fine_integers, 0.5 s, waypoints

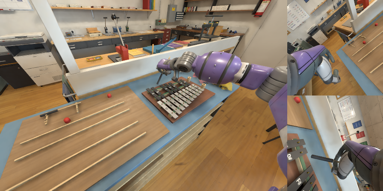R 646 -408 133, 48 -38 -79, 83 48 28, 0, tips 18 37 105, 19 52 107, 6 45 62, -11 43 55. L 400 436 263, 0 0 -100, -100 1 0, 16, tips 17 -25 107, 18 -69 108, 6 -44 74, -10 -41 66. Base. Head -26 40. Camera 173 -37 428, 69 -34 -64, -44 -90 0
64599,-40786,13304,13414,20929,-808,0,1755,3667,10546,1909,5220,10735,617,4462,6249,-1076,4334,5546,40024,43646,26308,22114,-22312,-49,1579,1697,-2533,10660,1752,-6857,10823,635,-4366,7399,-991,-4053,6598,0,0,0,-4535,6984

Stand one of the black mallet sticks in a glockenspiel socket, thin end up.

63279,-60640,15652,9156,18627,-2607,48,1860,4196,10331,2031,4549,10292,616,4468,6247,-1028,4288,5584,40033,43654,26311,22119,-22313,-61,1576,1696,-2576,10710,1753,-6861,10819,637,-4366,7408,-994,-4070,6588,0,-5,0,-4525,6991
